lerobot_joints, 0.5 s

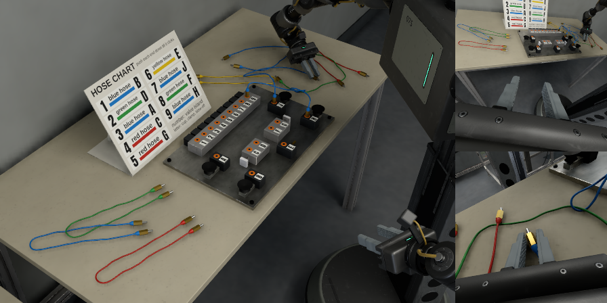R joints 48 61 -139 41 -47 91 137, 167 -584 18, -28 82 -49, 95 32 0, 18. L joints 126 101 -121 111 -57 44 -132, 385 435 330, 30 -81 -50, -94 -34 0, 40. Torso joints 870. Base. Camera 825 1119 1232, -14 -73 -67, -98 18 1
{"right_j1.pos": 48.3, "right_j2.pos": 61.2, "right_j3.pos": -138.6, "right_j4.pos": 41.2, "right_j5.pos": -46.7, "right_j6.pos": 90.5, "right_j7.pos": 137.3, "right_grip.pos": 17, "left_j1.pos": 126.3, "left_j2.pos": 100.7, "left_j3.pos": -120.7, "left_j4.pos": 111.1, "left_j5.pos": -56.9, "left_j6.pos": 44.0, "left_j7.pos": -132.2, "left_grip.pos": 37, "t1.pos": 870.2, "forward.pos": 0.0, "left.pos": 0.0, "turn_left.pos": 0.0}

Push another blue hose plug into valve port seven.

{"right_j1.pos": 47.4, "right_j2.pos": 60.8, "right_j3.pos": -138.1, "right_j4.pos": 40.2, "right_j5.pos": -46.3, "right_j6.pos": 90.6, "right_j7.pos": 137.8, "right_grip.pos": 0, "left_j1.pos": 126.3, "left_j2.pos": 100.7, "left_j3.pos": -120.7, "left_j4.pos": 111.2, "left_j5.pos": -56.9, "left_j6.pos": 43.9, "left_j7.pos": -132.1, "left_grip.pos": 37, "t1.pos": 870.2, "forward.pos": 0.0, "left.pos": 0.0, "turn_left.pos": 0.0}
